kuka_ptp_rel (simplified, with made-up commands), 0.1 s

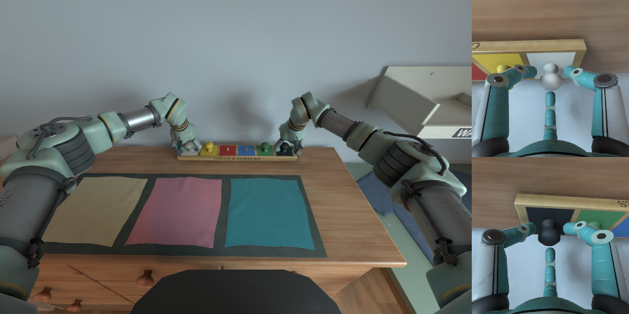R joints 81 27 -78 66 -141 88 130, 717 -203 934, 41 2 -91, 40 89 21, 48, tips 0 -34 146, 28 15 146, -27 16 146. L joints 89 25 -95 65 -127 78 140, 720 193 931, 41 0 -91, -43 88 -20, 49, tips 0 32 146, 28 -16 146, -29 -17 146. Torso joints 362. Base. Head 0 41. Camera 112 0 1404, 75 0 -66, 0 -100 0

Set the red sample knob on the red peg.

R: PTP_REL {A1 0.06, A2 0.06, A3 -0.01, A4 0.13, A5 0.00, A6 0.09, A7 0.03}
R: GRIP(52.9)
R: SET_thumb({thumb_x 0.0, thumb_y -0.9, thumb_z 0.4})
R: SET_index({index_x 1.0, index_y 1.0, index_z -0.1})
R: SET_middle({middle_x -1.1, middle_y 0.3, middle_z -0.2})
L: PTP_REL {A1 0.12, A2 0.11, A3 -0.01, A4 0.15, A5 0.02, A6 0.10, A7 -0.03}
L: GRIP(52.7)
